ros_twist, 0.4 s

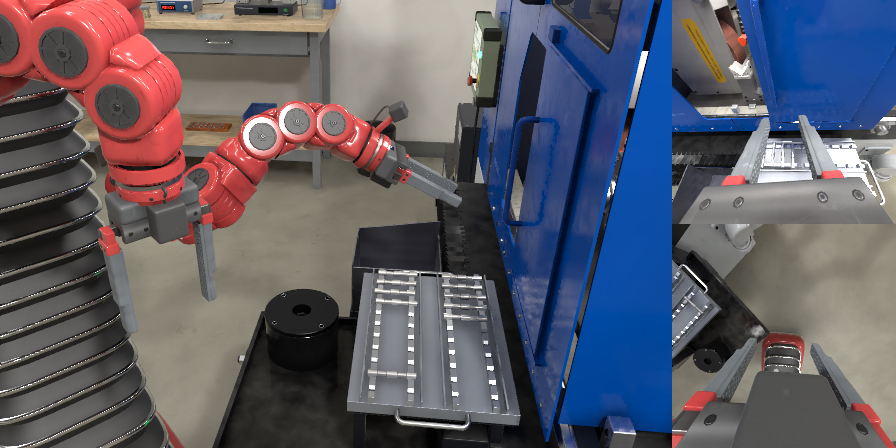R 593 37 461, 0 0 -100, 0 -100 0, 80. L 526 565 407, 57 67 -48, 76 -65 0, 42. Camera 1121 -153 856, -68 54 -49, 62 78 0

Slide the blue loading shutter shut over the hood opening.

right_twist: {linear: {x: 0.000, y: 0.000, z: 0.000}, angular: {x: 0.00, y: 0.00, z: 0.00}}
right_gripper: {position: 0.080}
left_twist: {linear: {x: -0.013, y: 0.031, z: 0.029}, angular: {x: 0.13, y: -0.10, z: 0.03}}
left_gripper: {position: 0.045}
